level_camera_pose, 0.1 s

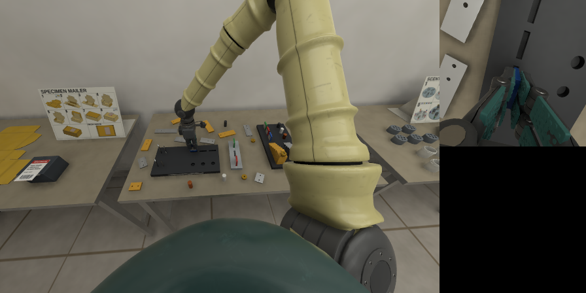R -149 583 544, 0 100 0, 7 0 -100, 7. Base. Head -28 47. Camera 653, 0 73 68, 100 0 0
R463646386500600500507500400007 B500500500 E500500

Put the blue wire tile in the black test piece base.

R463646386500600500507500400000
